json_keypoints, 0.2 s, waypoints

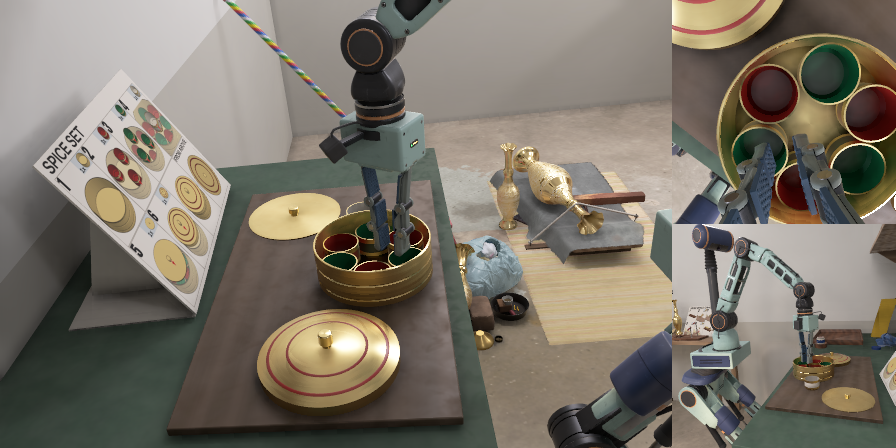R 458 -143 80, 1 0 -100, 76 -65 0, 21. Camera 529 645 567, 0 -87 -50, -99 7 -12
{"arm": {"points": [457.2, -143.0, 199.9, 442.5, -129.5, 79.9, 473.5, -156.3, 80.0]}}

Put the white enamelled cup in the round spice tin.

{"arm": {"points": [463.4, -164.3, 230.6, 453.8, -155.7, 110.6, 472.6, -173.7, 110.7]}}
